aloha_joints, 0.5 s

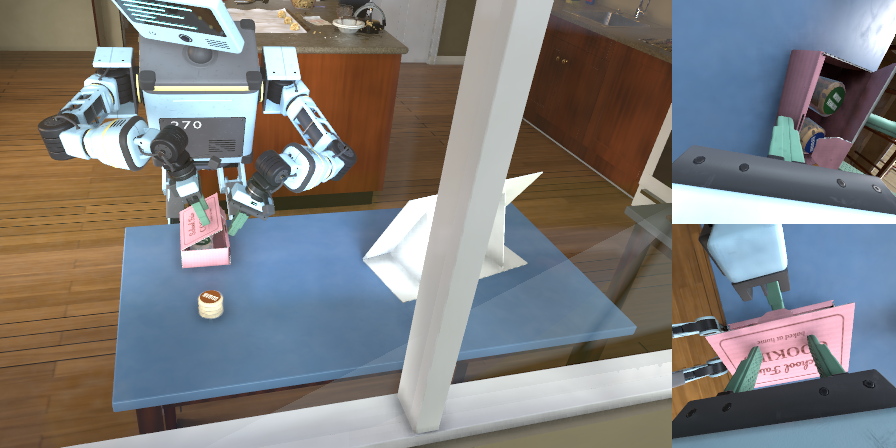R joints 117 22 -79 88 93 -81 -26, 554 -19 105, 0 34 -94, 100 1 0, 64. L joints 93 26 -56 92 80 -84 55, 553 52 47, 0 -50 -86, 0 -86 50, 0. Torso joints 329. Base. Camera 1836 -43 882, -81 24 -53, 23 97 8
[1.618, 0.462, -0.984, 1.607, 1.405, -1.459, 0.965, 0.00, 2.035, 0.390, -1.371, 1.528, 1.623, -1.412, -0.456, 0.58, 0.329, 0.000, 0.000, 0.000]

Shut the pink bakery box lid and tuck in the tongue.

[1.632, 0.470, -0.972, 1.611, 1.418, -1.477, 0.977, 0.01, 2.026, 0.386, -1.375, 1.528, 1.614, -1.404, -0.455, 0.58, 0.329, 0.000, 0.000, 0.000]
